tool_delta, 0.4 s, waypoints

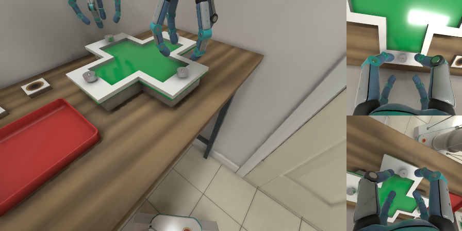R 20 121 277, -1 100 0, -88 -1 -47, 60, tips 0 -37 123, 37 0 123, 0 36 123, -36 0 123. L -197 128 457, 0 100 0, 21 0 -98, 60, tips 0 37 123, 36 0 123, 0 -37 123, -36 0 123. Base. Head 5 49. Camera 242, 0 76 65, 100 0 0

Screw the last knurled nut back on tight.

R560479459500500500499t500500500i501500500m500500500r500500500 L494544455500500500501t500499500i501500500m500499500r500500500
